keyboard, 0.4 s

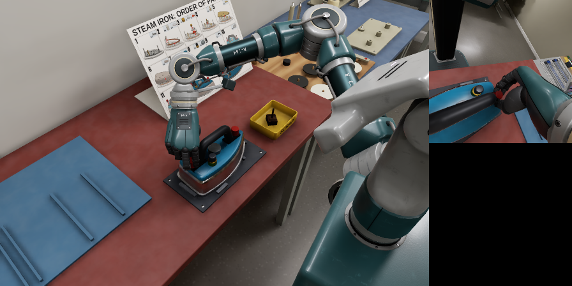R -54 604 513, 0 100 0, -1 0 -100, 10, tips 14 30 124, 24 54 125, 5 56 125, -10 42 56, -22 42 51. Base. Camera 707, 0 72 69, 100 0 0

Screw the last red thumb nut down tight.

> a1 x10
